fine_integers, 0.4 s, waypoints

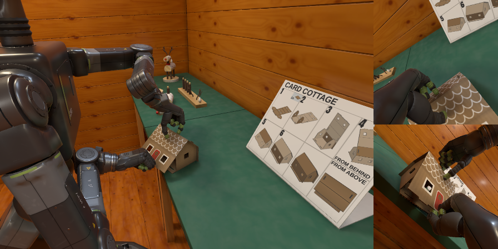R 273 15 13, 60 -10 -79, 80 10 60, 0, tips 35 67 101, 20 43 65, 6 40 64, -10 38 59, -22 37 55. L 371 74 114, -4 -1 -100, -94 -33 4, 25, tips 15 -15 124, 16 -67 124, 6 -44 74, -10 -40 66, -21 -39 60. Base. Camera 197 -636 503, 27 86 -44, 95 -32 -4
27330,1490,1284,17454,18631,4864,0,3530,6681,10062,2020,4254,6461,564,4034,6434,-973,3775,5881,-2225,3733,5472,37067,7355,11428,25398,-17934,-329,2470,1504,-1538,12442,1610,-6655,12430,633,-4361,7409,-981,-4022,6584,-2139,-3929,5963,0,0,0

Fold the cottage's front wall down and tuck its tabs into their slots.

25085,654,2722,17928,20140,3260,0,3230,7769,8895,2128,4259,6399,561,4057,6491,-968,3812,5814,-2214,3734,5462,37058,7333,11349,25362,-17931,-367,2885,1508,-1566,12438,1517,-7650,12542,630,-4363,7337,-984,-4026,6527,-2091,-3938,5885,-2,-4,-1
